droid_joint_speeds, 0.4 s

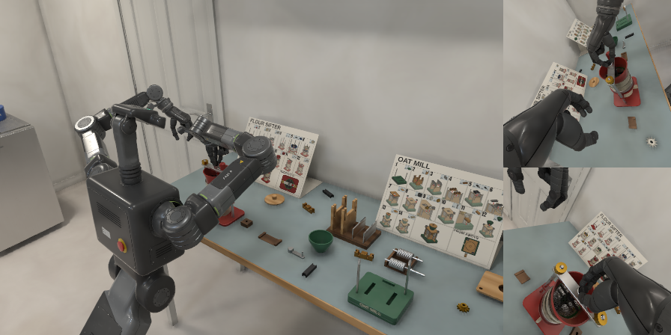R joints 114 6 -88 96 -107 77 -107, 450 127 258, 3 4 -100, 93 37 4, 10, tips 15 33 124, 24 57 125, 6 58 125, -10 40 63, -22 39 57. L joints 134 69 -109 91 124 -77 -33, 456 345 306, 0 0 -100, -56 83 0, 36, tips 15 -21 125, 24 -72 126, 6 -72 125, -10 -40 66, -21 -39 60. Torso joints 262. Base. Camera -492 -1056 991, 62 64 -46, 70 -71 -6

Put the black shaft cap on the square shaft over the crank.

[-0.04, 0.05, 0.03, 0.01, 0.03, -0.10, -0.22, 1.00, 0.002, 0.003, -0.003, 0.000, 0.000, 0.000, 0.000, 0.000, 0.000, 0.000, 0.003, -0.008, 0.001, 0.005, -0.007, 0.00, 0.00, 0.00, 0.00, 0.00, 0.00, 0.00, 0.62, 0.000, 0.000, 0.000, 0.000, 0.000, 0.000, 0.000, 0.000, 0.000, 0.000, 0.000, 0.000, 0.000, 0.000, 0.000, 0.000, 0.000, 0.000, 0.000]
